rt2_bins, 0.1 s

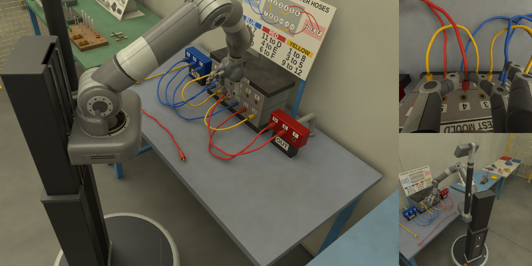R 520 369 162, -4 14 -99, -51 85 14, 4, tips 0 -13 175, 30 94 177, 0 14 176, -30 98 175. Base. Camera 228 -830 1026, 11 73 -67, 99 -11 5

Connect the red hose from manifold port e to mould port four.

0 129 129 129 128 128 126 255 128 128 128 128 128 128 128 128 128 128 128 128 128 128 128
